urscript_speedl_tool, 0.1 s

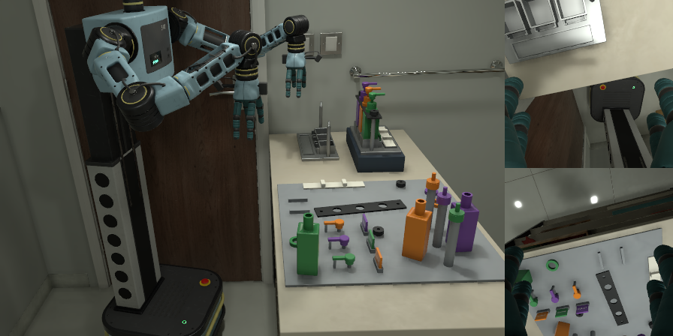R -27 430 1182, 0 100 0, 24 0 97, 112, tips 19 -66 131, 19 66 131, -19 66 131, -19 -66 131. L 138 454 1622, 0 100 0, -24 0 -97, 112, tips 19 66 131, 19 -66 131, -19 -66 131, -19 66 131. Base. Camera 720, -2 43 90, 100 4 0

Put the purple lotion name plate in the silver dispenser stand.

speedl(in_tool([-0.009, -0.009, 0.007, 0.00, 0.00, 0.00]), a=5) # right
rq_move(0) # right
set_thumb([0.000, 0.000, 0.000]) # right
set_index([0.000, 0.000, 0.000]) # right
set_middle([0.000, 0.000, 0.000]) # right
set_ring([0.000, 0.000, 0.000]) # right
speedl(in_tool([0.006, 0.007, 0.002, 0.00, 0.00, 0.00]), a=5) # left
rq_move(0) # left
set_thumb([0.000, 0.000, 0.000]) # left
set_index([0.000, 0.000, 0.000]) # left
set_middle([0.000, 0.000, 0.000]) # left
set_ring([0.000, 0.000, 0.000]) # left
set_base([0.125, -0.121, -0.32])
